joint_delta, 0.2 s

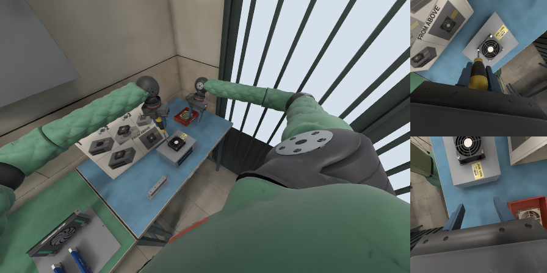R joints 38 64 -46 105 93 -82 -76, 680 -401 164, -11 41 -91, 96 28 1, 66. L joints 73 12 -81 102 75 -98 43, 655 -184 263, -1 -1 -100, -69 -72 1, 29. Torso joints 874. Base. Head -38 50. Camera 126 -55 768, 50 -39 -77, -62 -79 0

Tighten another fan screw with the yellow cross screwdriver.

L478495524497482477755471 B500500500
